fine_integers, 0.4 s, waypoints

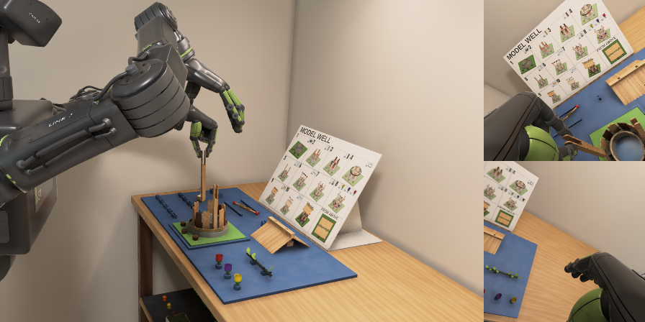R 426 9 393, 0 0 -100, 100 0 0, 96, tips 15 -12 123, 21 106 124, 4 106 125, -13 107 122, -28 104 102. L 451 387 236, 1 1 -100, -95 -32 -1, 0, tips 16 -35 124, 17 -55 126, 6 -45 63, -10 -43 56, -22 -42 51. Base. Camera 330 -1023 601, 16 95 -26, 99 -15 4
42627,870,39253,22209,22213,-35,9600,1499,-1195,12310,2110,10564,12424,397,10618,12530,-1253,10668,12163,-2814,10436,10223,45102,38733,23600,-25461,18208,-47,0,1565,-3529,12450,1686,-5504,12592,642,-4460,6265,-989,-4303,5611,-2194,-4213,5073,0,0,0

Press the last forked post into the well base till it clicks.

42632,872,39253,22208,22209,-37,9600,1493,-1193,12310,2113,10562,12425,394,10616,12531,-1256,10666,12164,-2816,10434,10224,45362,39039,21205,-25542,18128,120,0,1782,-4807,12050,1836,-4374,12178,641,-4457,6249,-1000,-4326,5608,-2160,-4215,5062,2,-9,4
